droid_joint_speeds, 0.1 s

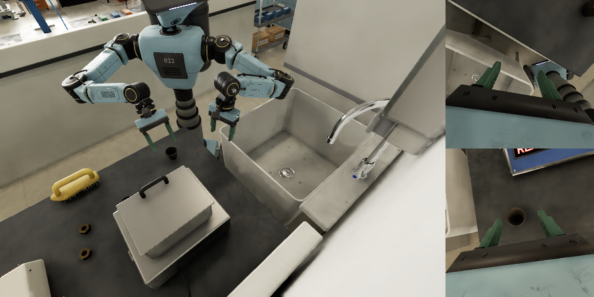R joints 83 19 -80 102 -117 71 39, 487 55 945, 41 41 -82, 71 -70 0, 74. L joints 66 58 -51 117 84 -103 23, 415 277 951, 13 -9 -99, -49 -87 2, 76. Torso joints 207. Camera 1006 361 1554, -64 -9 -76, -12 99 -2

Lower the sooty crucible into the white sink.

[0.21, 0.20, 0.22, -0.38, 0.47, 0.05, -0.62, 0.33, 0.58, -0.56, -0.65, -0.23, -0.01, 0.16, 0.27, 0.31, -0.024]
